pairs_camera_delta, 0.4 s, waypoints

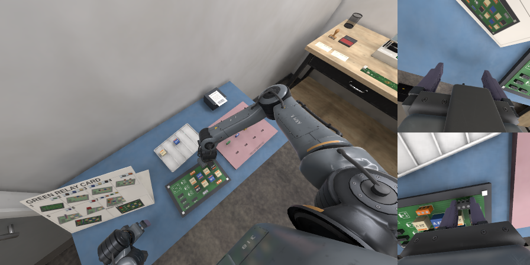R 43 181 846, 0 44 90, 82 -51 25, 30. L -268 450 646, 0 44 90, 68 -66 32, 94. Base. Camera 1738, 0 -43 -90

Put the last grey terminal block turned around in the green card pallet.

R: position x=+0 y=+2 z=+4 rotation rx=+0.1 ry=+0.0 rz=+0.0 grip=+15 | L: position x=+0 y=+0 z=+0 | base forward=+0 left=+0 turn_left=+0.0
